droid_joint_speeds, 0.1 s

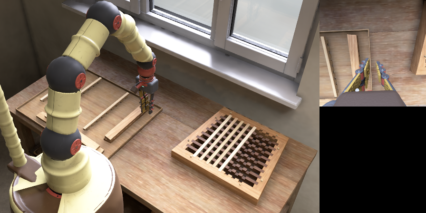R joints -8 20 38 89 -1 33 10, 578 71 116, 0 -1 -100, -3 -100 1, 20. Torso joints 259. Base. Camera -485 -761 1388, 59 43 -68, 58 -81 0

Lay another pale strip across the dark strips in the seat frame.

[-0.40, -0.01, 0.01, 0.02, 0.00, -0.02, 0.40, 0.85, 0.000, 0.000, 0.000, 0.00]
